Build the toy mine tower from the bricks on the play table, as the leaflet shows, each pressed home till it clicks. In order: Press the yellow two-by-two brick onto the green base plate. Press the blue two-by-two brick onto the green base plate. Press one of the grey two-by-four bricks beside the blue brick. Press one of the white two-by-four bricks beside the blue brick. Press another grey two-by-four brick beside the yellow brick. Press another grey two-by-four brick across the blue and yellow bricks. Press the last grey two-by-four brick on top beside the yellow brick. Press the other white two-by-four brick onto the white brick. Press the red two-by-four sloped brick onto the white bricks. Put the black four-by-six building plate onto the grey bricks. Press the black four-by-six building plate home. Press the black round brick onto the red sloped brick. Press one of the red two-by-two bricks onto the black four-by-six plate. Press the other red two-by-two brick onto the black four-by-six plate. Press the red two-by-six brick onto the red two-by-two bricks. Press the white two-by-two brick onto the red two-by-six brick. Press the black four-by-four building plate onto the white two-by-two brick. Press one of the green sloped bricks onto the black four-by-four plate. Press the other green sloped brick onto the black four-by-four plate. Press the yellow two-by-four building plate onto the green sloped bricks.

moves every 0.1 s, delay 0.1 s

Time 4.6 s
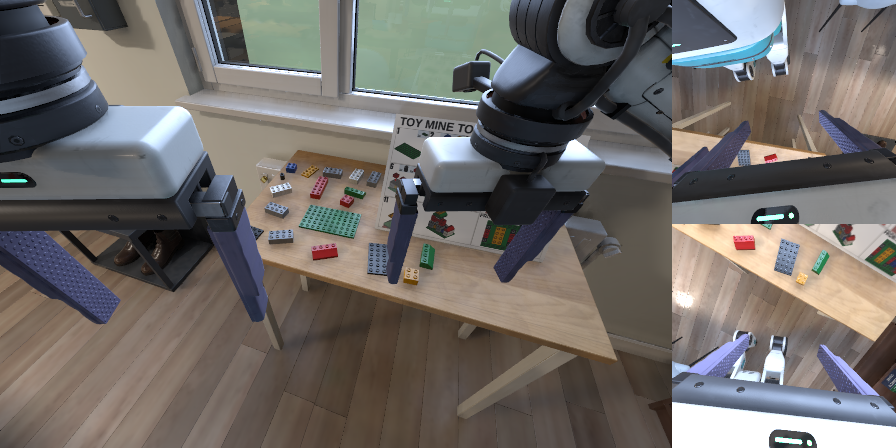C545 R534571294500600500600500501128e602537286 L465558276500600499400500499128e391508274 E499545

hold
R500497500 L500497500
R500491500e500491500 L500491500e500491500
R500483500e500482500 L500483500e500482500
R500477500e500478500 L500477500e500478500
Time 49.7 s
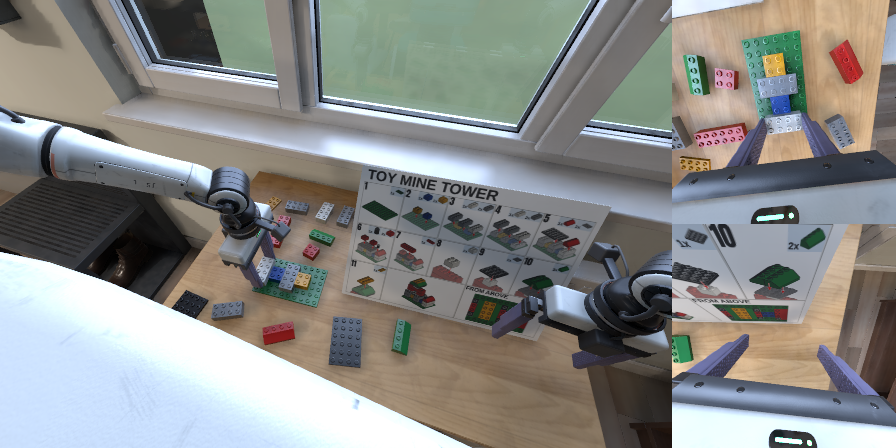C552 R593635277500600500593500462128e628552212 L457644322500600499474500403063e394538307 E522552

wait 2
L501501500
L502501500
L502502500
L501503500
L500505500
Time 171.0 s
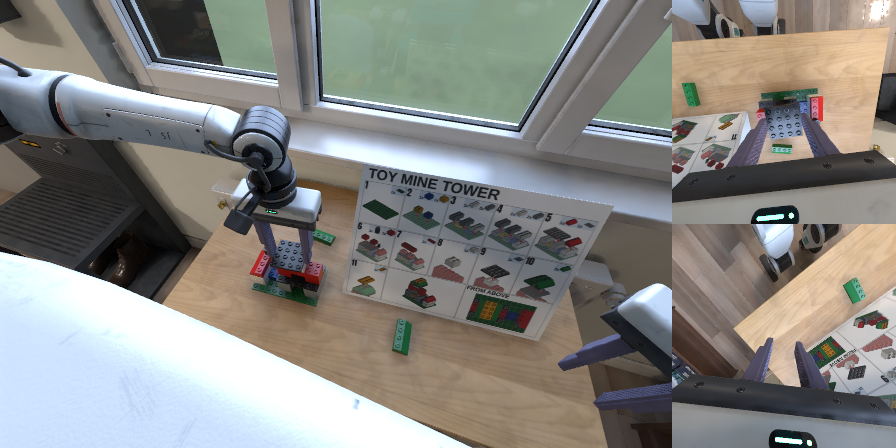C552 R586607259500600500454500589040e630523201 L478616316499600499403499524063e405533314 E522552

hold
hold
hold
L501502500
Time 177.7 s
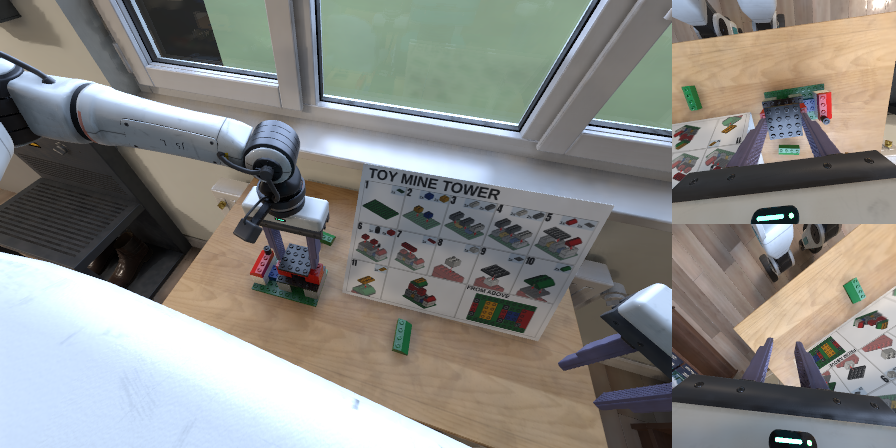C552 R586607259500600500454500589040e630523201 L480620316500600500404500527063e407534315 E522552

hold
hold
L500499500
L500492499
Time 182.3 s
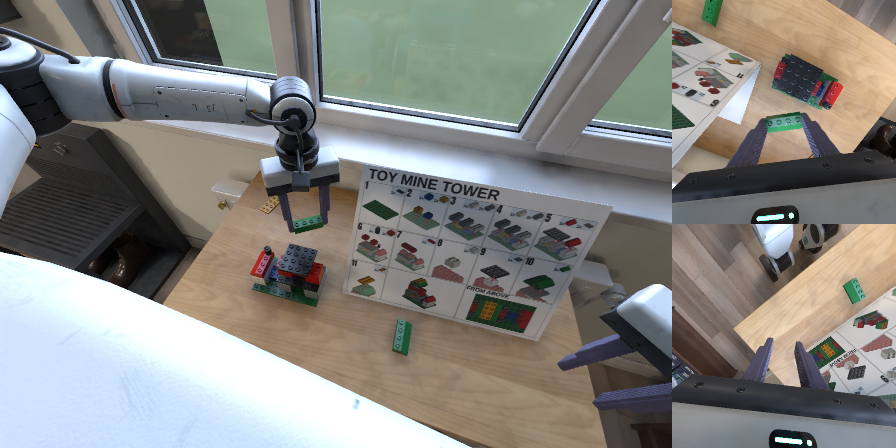C552 R586607259500600500454500589040e630523201 L484614335500600500406500465063e413533318 E522552

L491499481499470500500
L491502481499470500500
L492502480500469500500
L492503480500470500500e491499495
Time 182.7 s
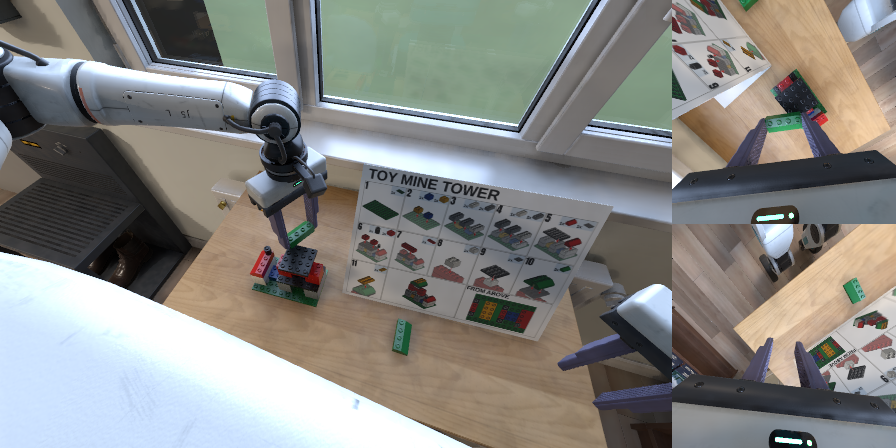C552 R586607259500600500454500589040e630523201 L480613326500600500433500426063e407532315 E522552

L492504482499472500500e493499496
L494503485499476500500
L496504488500482500500
L498506494500490500500
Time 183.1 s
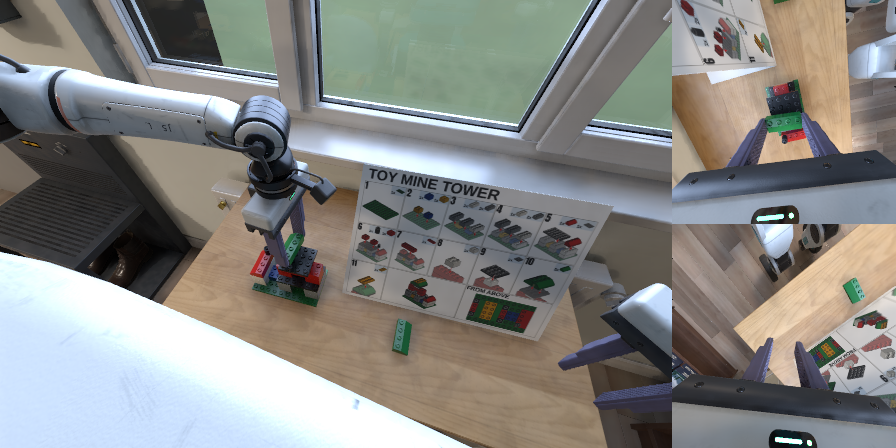C552 R586607259500600500454500589040e630523201 L477614319500600500467500406063e404532313 E522552

L500506498499496500500
L500504500
L500502500
L500500500501500500500
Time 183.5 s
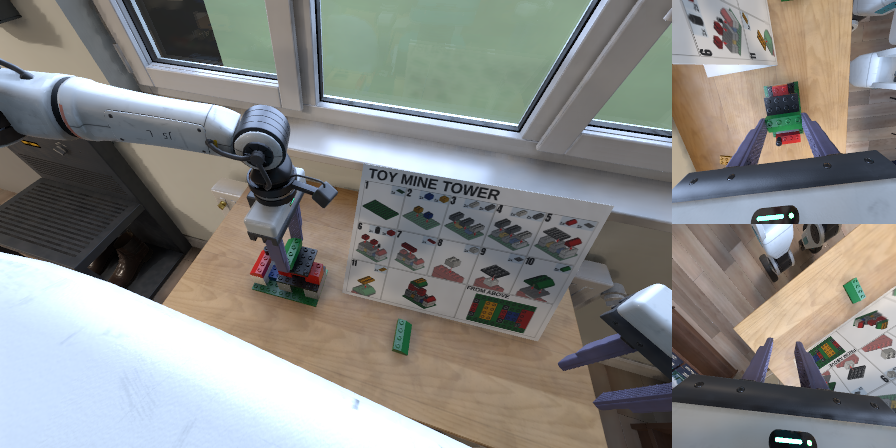C552 R586607259500600500454500589040e630523201 L477616318500600499473499404063e404534313 E522552

L500500500
hold
hold
L501500499
L501499499499499500500
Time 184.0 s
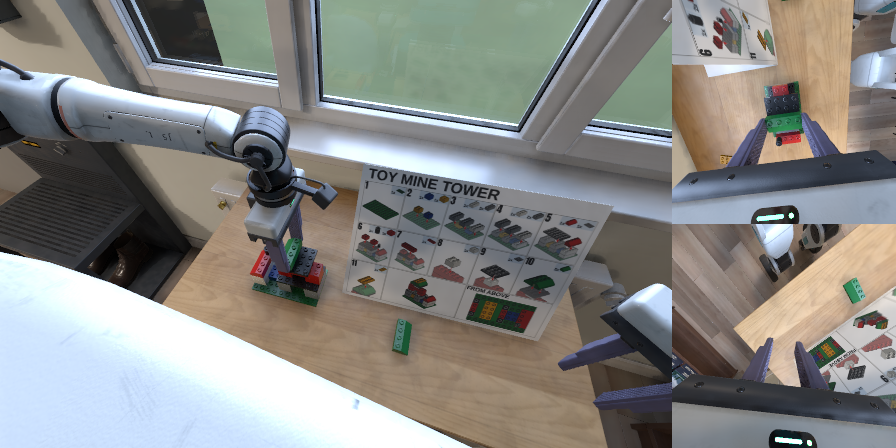C552 R586607259500600500454500589040e630523201 L477616318500600500473500404063e404534313 E522552

hold
hold
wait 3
L500501500
L500502500501501500500
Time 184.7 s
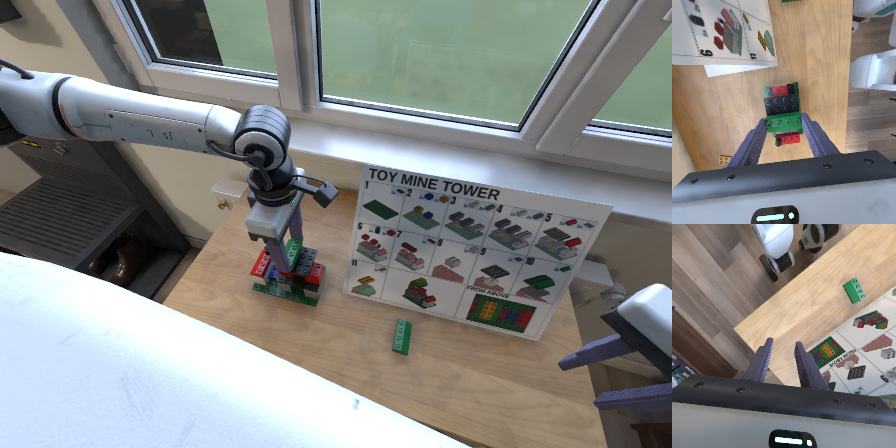C552 R586607259500600500454500589040e630523201 L477616317500600499474499404063e404534313 E522552

L500504501
L500506501
L500508501
L500511501
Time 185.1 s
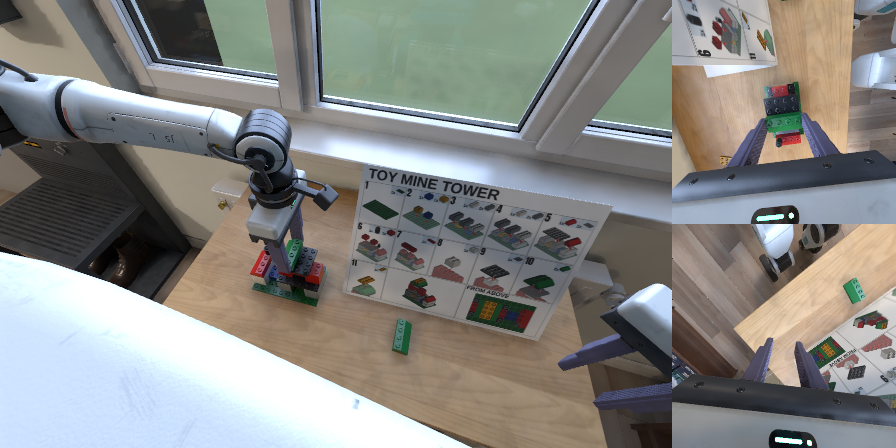C552 R586607259500600500454500589040e630523201 L477617318500600500473500404063e404534314 E522552

L500511501
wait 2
L500510501
L499511501
hold
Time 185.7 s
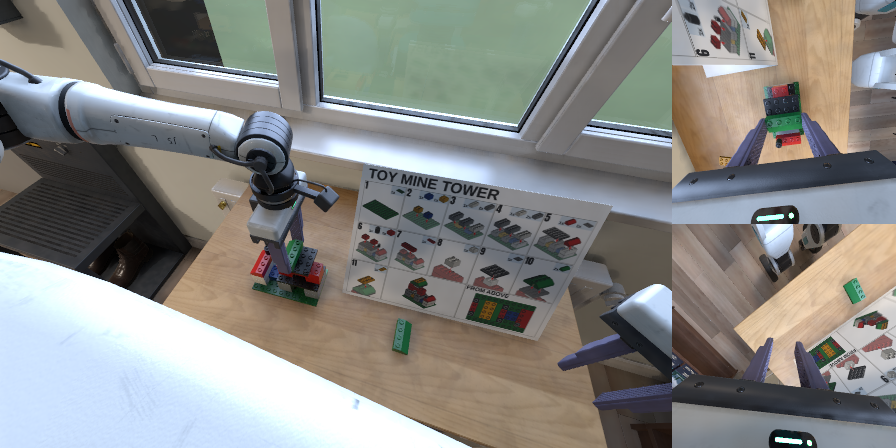C552 R586607259500600500454500589040e630523201 L477618318500600500473500404063e404535314 E522552

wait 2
L500505501
L500500500500500500514
L500499500500500500510
hold
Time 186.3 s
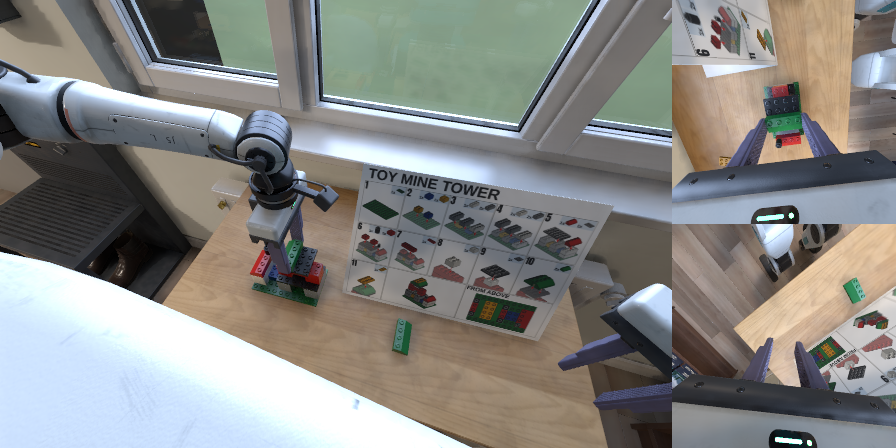C552 R586607259500600500454500589040e630523201 L477617317500600500473500404063e404534313 E522552

hold
L500499500
hold
L500498500
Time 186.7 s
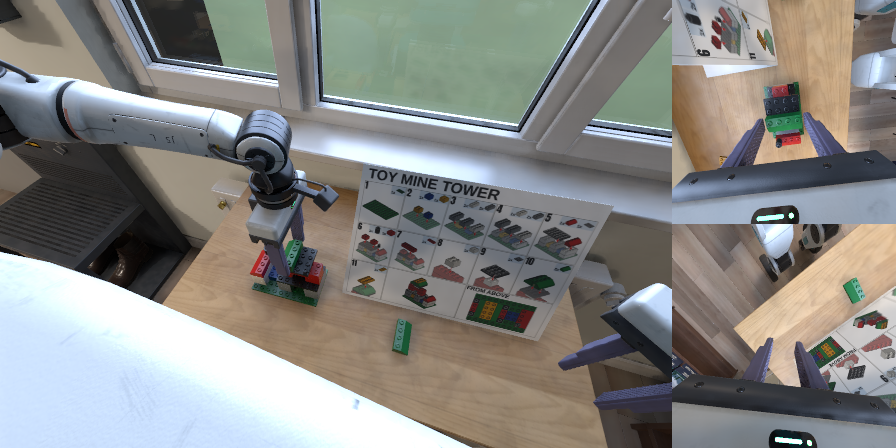C552 R586607259500600500454500589040e630523201 L477617318500600500473500404073e404534314 E522552

L500488500
L501479499
L505481497
L511489493500500500506
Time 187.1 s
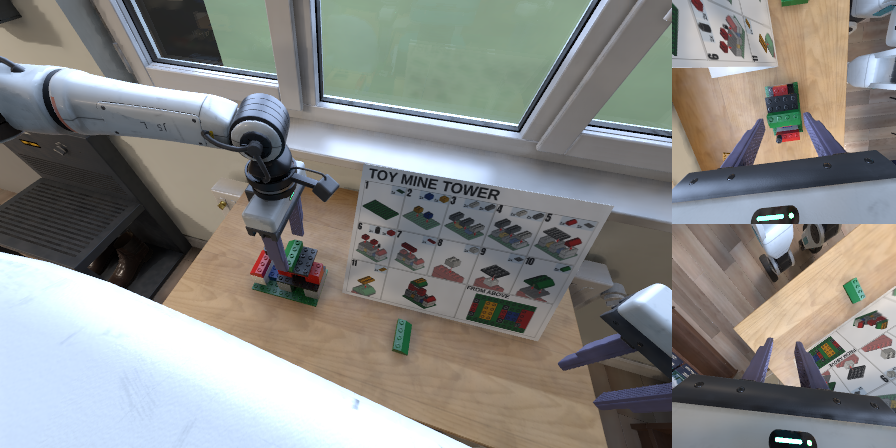C552 R586607259500600500454500589040e630523201 L478611317500600500473500404073e404533313 E522552

L523497486e523495511
Re500500500 L533505479
L539513476500501500500
L541519477
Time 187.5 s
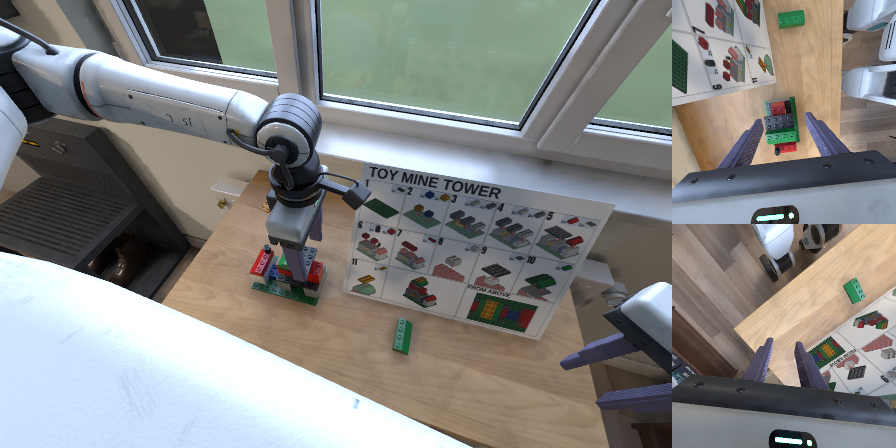C552 R586606259500600500454500589040e630523201 L489610310500600500473500404079e413530318 E522552

L541522478499501500500
L541520478
L541519477500501499500
L541519478
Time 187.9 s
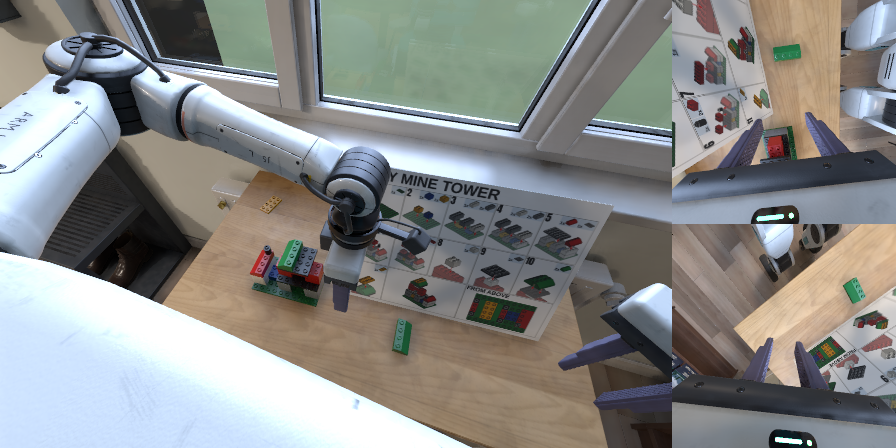C552 R586607259500600500454500589040e630523201 L507620300499600499471499404079e436535323 E522552

L542520478500501499500
L542521478
L537522478500501499500
L532522480
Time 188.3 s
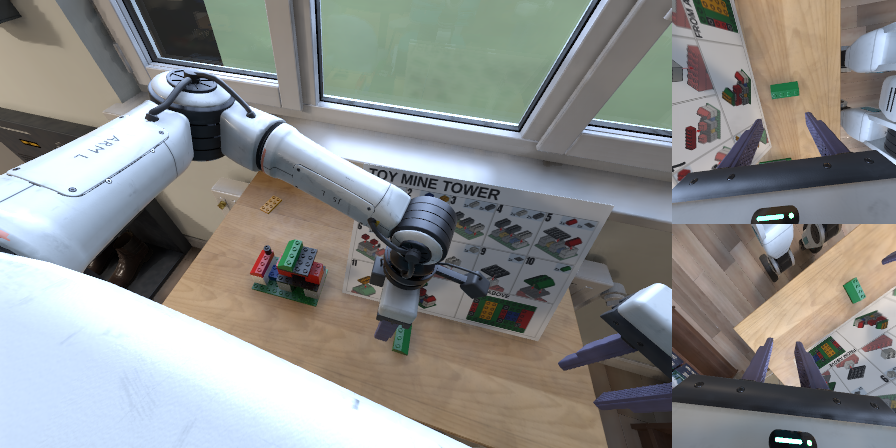C552 R586607259500600500454500589040e630523201 L526629290499600500470499405079e458543321 E522552

L522522486
L513521492
L506512497
L502504500
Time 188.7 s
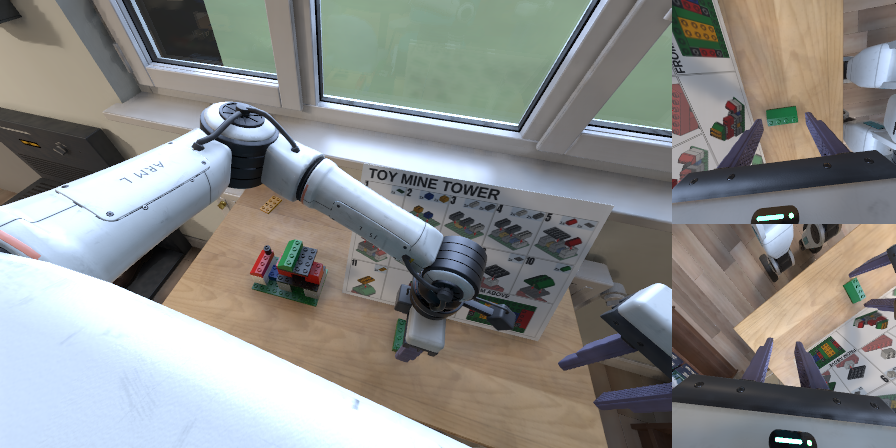C552 R586607259500600500454500589040e630523201 L534638284499600499470499405079e470550316 E522552

hold
hold
L499506502
L499513503500500499500
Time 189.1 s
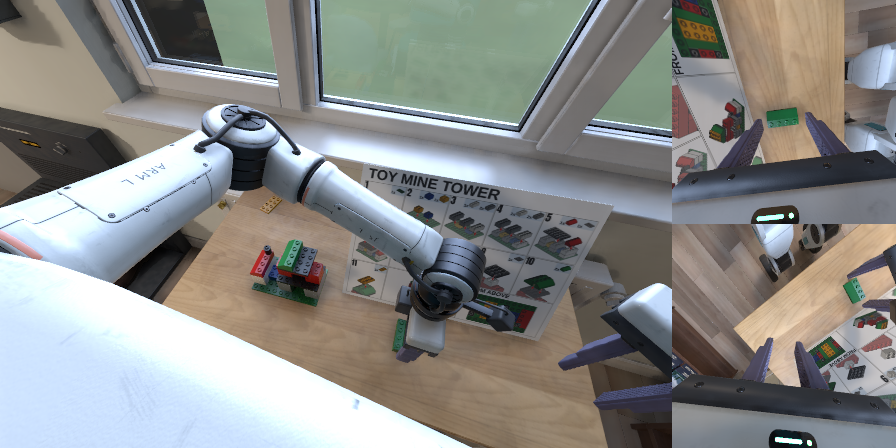C552 R586607259500600500454500589040e630523201 L535639284500600500470500405079e470551316 E522552

L500516502
L500514501
L500508500
hold
